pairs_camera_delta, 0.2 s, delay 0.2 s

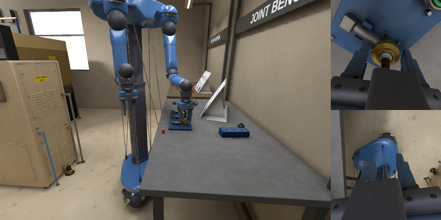R -198 13 841, 0 95 31, -94 10 -32, 38. L 129 63 1001, 0 95 32, 91 -13 39, 61. Base. Camera 424, 0 -95 -31

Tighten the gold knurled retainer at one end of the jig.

R: position x=+0 y=+0 z=+0 | L: position x=+0 y=-1 z=+0 rotation rx=+0.1 ry=-33.5 rz=-11.0 | base forward=+0 left=+0 turn_left=+0.0
